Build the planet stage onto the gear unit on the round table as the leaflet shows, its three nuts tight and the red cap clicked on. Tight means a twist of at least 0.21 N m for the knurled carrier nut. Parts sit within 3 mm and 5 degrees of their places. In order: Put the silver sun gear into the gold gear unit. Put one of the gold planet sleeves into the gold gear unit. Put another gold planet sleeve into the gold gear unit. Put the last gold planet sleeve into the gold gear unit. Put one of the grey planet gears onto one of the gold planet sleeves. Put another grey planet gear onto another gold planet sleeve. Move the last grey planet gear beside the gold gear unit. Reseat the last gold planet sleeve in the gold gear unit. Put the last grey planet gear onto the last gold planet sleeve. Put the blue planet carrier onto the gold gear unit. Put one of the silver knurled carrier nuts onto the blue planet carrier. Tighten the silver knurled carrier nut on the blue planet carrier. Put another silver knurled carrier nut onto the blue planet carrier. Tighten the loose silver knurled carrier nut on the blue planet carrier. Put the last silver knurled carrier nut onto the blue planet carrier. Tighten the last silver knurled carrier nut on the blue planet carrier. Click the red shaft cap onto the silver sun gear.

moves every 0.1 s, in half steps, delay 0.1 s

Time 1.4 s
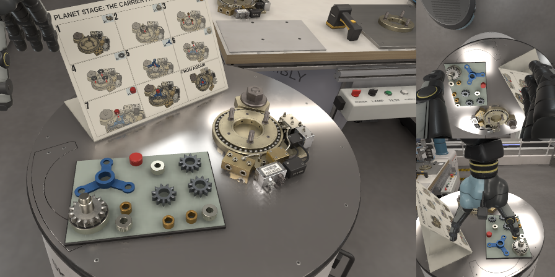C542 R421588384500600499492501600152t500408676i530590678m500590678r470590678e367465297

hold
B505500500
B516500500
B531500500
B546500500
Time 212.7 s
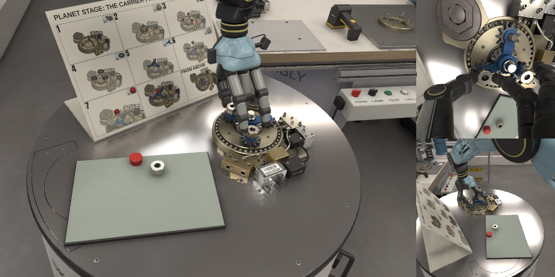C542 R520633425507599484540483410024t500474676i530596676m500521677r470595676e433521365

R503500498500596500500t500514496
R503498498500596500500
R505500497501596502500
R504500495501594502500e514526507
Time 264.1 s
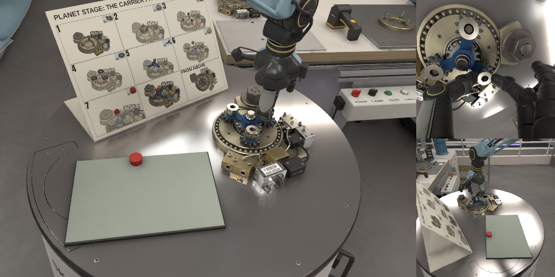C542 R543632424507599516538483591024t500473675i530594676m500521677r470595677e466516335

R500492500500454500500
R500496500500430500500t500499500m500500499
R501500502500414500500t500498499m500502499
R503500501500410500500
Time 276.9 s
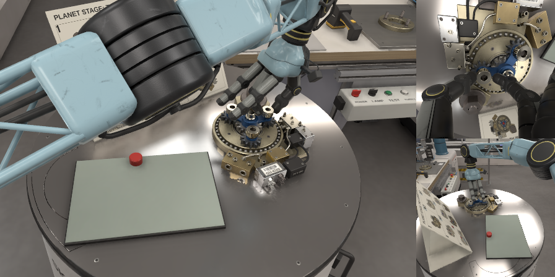C542 R542632424485598492412483456028t500471676i530623658m500523678r470621660e484553337

R499500498500542500500t500513496i500497502m500481493r500499500e499478491
R500500500503572501500t500523492i500494505m500468485r500496503e492452488
R501498497503590501500t500525490i500494505m500467484r500492506e490438485
R499498496501592502500i500495504r500492506
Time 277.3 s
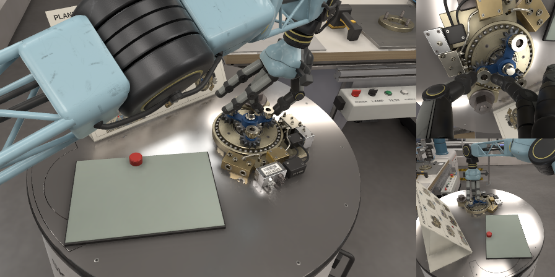C542 R542632425483599498402483489023t500473675i530615665m500519676r470619662e484548336

R499498496501592502500t500523491i500495503m500470486r500492506
R498498497503592501500t500522492i500496503m500472487r500492505
R498498497502592499500i500497502m500473488r500492505
R496498498501590502500t500521492i500496503r500492505
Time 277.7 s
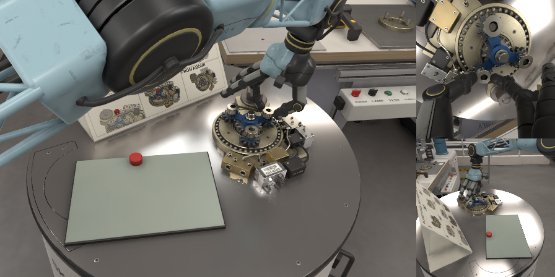C542 R543632424486599509416483551023t500473675i530610669m500519676r470609669e482537331

R494498499501590502500t500520493i500498501m500474489r500492505
R494498499501590502500r500492504
R493498497500592500500m500475489
R493500500500592500500
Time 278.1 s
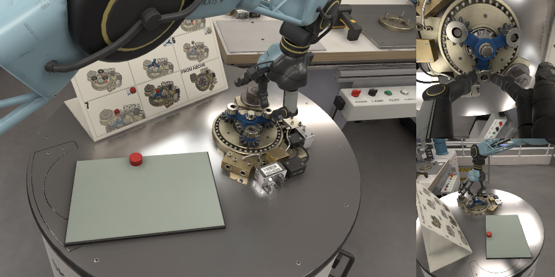C542 R543632424493599516463483591023t500473675i530604673m500519677r470599675e479527328

R493498500502590499500t500519494r500497501
R493498500503588501500t500518494m500476490r500497501
R493498500501580502500
R494498499500550500500t500517494m500476490
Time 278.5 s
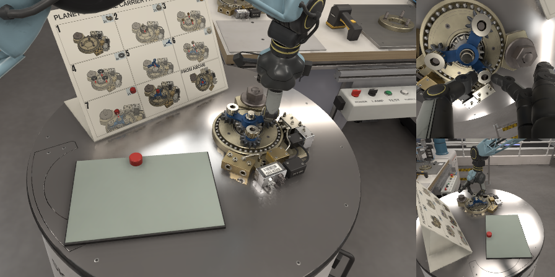C542 R543632424504598517524482595023t500474675i530603674m500520677r470595676e471518331

Rt500515494m500477490
Rt500514495m500478491
Rm500479491
Rt500510497i500504498m500485494
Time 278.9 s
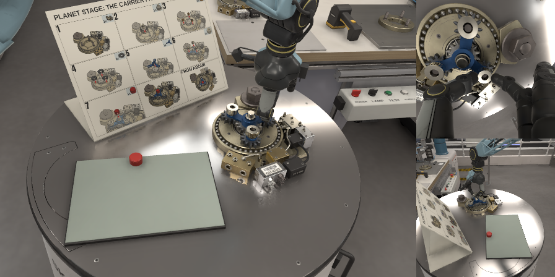C542 R543632424507598516538482591023t500474675i530603674m500521677r470595676e467516334

Rt500503499i500501499m500495499
R496496501t500499500i500499500m500499500
R496494501500490500500i500499501m500500499
R497492502500478500500t500499500i500496502m500500499
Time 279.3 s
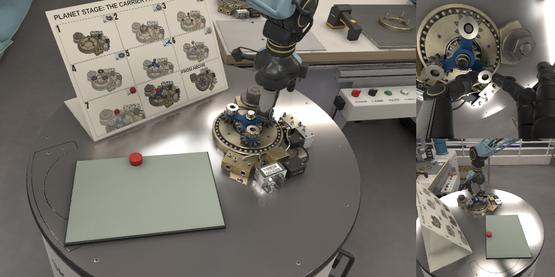C542 R543632424507598516538482591027t500473675i530602673m500523678r470595676e467516334

R498492501500450500500t500499500
R499494503498426501500t500497500i500503498m500504500r500506497
R501498502498414501500t500497500i500507496
R501500502500410500500i500510494m500504501r500509496
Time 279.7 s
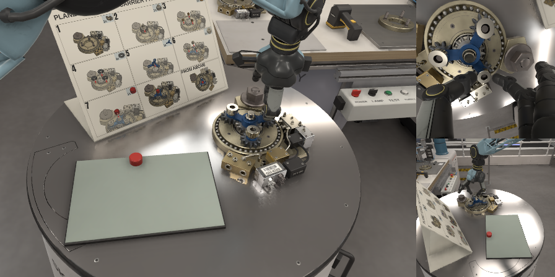C542 R542630424500599517500483599030t500471676i530602674m500524677r470597675e471518330

R501500502500408500500t500499500r500506497
R503498501500408500500i500503499
R503500501498410501500i500506496m500501500r500507496
R500500500500410500500i500508494r500511493
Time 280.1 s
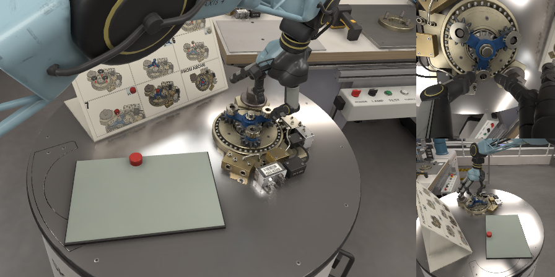C542 R542630424490598514440483578034t500469676i530610669m500527678r470604671e479527328

R498500501500410500500t500501500i500508494r500513491
R500500500499408498500m500501500r500512491
R501502502497408499500i500505496r500510493
R499502503497410499500i500505495
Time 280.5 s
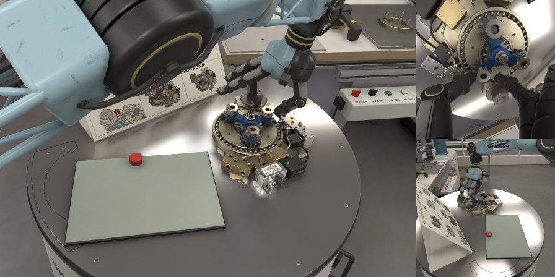C542 R542630424484599505405483526035t500470676i530618663m500528678r470619662e483538331

R498504504498410501500i500505495r500504497e500556532
R498510501499406498500i500505496e509558520
R498514501499422498500i500505496e511552512
R500508500499458498500e507530507
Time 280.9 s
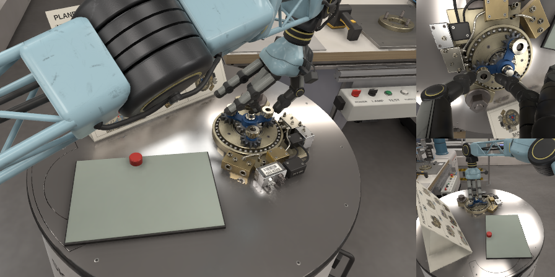C542 R542631424484599494409483463035t500470676i530620662m500528678r470624657e484549336

Ri500504496
R499500498i500502498
Rm500503501
R497502499500502500500t500502500i500501499m500499501
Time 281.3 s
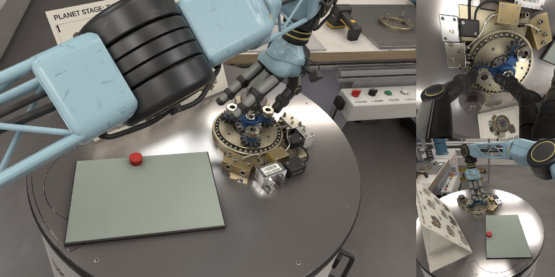C542 R542632424485599492413483453033t500470676i530624658m500526677r470624657e484553337

R499502498500504500500t500504500m500497501
R499502498500508500500t500504500m500496500
R500500500500514500500t500502499m500497499
R499498498500530500500t500509497i500495504m500486495r500497502
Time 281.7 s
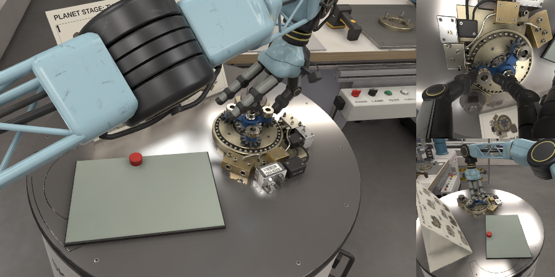C542 R542632424484598492411483457028t500472676i530624657m500523678r470624657e484553337

R499500498500560500500t500518493i500493506m500475489r500494505e493464490
R501498497502584499500t500524491i500492506m500469485r500493506e489440491
R501498497503592501500t500523491i500492506r500492506
R501498497503592501500t500524491i500492506m500469485r500492506e495444472
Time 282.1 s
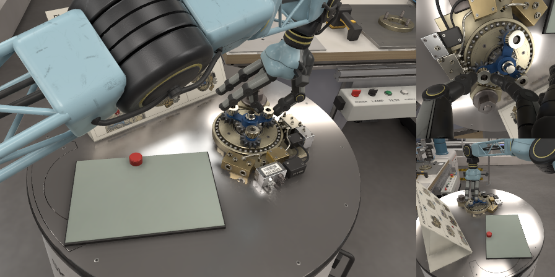C542 R542632425483599499401483499023t500473675i530617663m500519676r470619662e483547335

R499498496501592502500i500492505m500470486r500492506
R498498497501592502500i500492505m500471486r500492505
R496498498503592501500t500522492i500492505m500471487r500492505
R496498498503592501500i500492505m500472487r500494504
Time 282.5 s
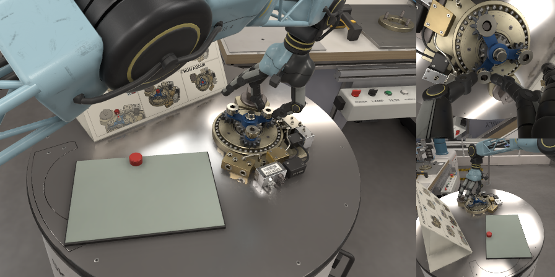C542 R543632424486599510421483559022t500473675i530607669m500519676r470608670e482536330

R496498498501592502500i500492505r500493504
R496498498501590502500t500521492i500492504m500472487r500495503
R494498499500590500500t500521493m500473488r500498501
R494498499502592499500t500520493r500498501
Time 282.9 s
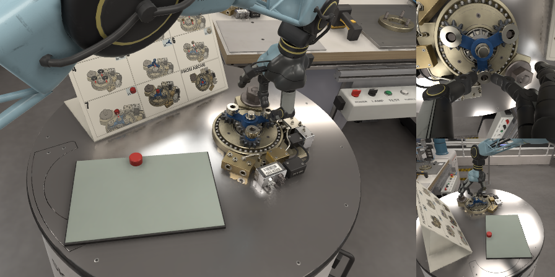C542 R543632424495598516472483594023t500474675i530598675m500520676r470601674e478526328

R493498500502590499500i500498501
R494498499501588502500t500519493i500498501m500474488
R494498499501562502500t500518494m500474489
R496498501500530500500t500517494m500475489r500499500
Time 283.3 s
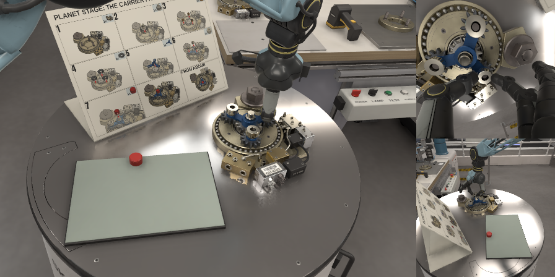C542 R543632424505598517532483593023t500474675i530595676m500520677r470600675e469518332

R497498499
Rt500516495m500476490r500498500
Rt500514495m500479491r500498501
Rt500506498m500490497r500499500
R497496499t500500499m500499500r500501500
R497494499500494500500t500499500m500501500
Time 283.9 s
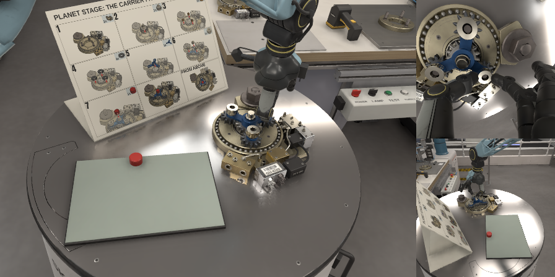C542 R543632424507598516538483591023t500474675i530595676m500521677r470597675e467517334

R497492499500486500500
R498492501500462500500t500499500m500500499
R499492503500436500500t500498500m500501500
R501494502500418500500t500497500m500502500
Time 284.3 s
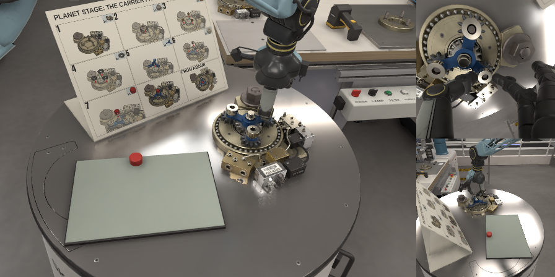C542 R542631424505598517526483595026t500473675i530595676m500522677r470599675e469517332

R501496502500410500500m500502500
R501498502500408500500
R503502501500410500500i500509496m500503500r500508496
R503502501500410500500
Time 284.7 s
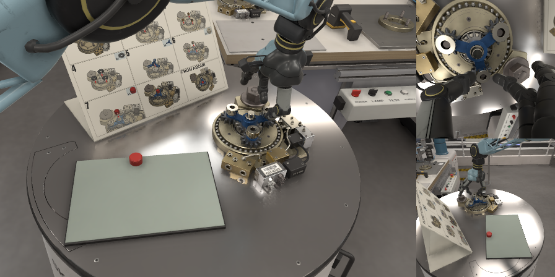C542 R542630425494598516467483593031t500470675i530595676m500524677r470598675e477524328

R503500501497410499500t500501500
R501500502497408499500i500510494r500509494
R499500503500408500500i500513491m500501500r500511492
R498502501500410500500i500514491m500501501r500512492
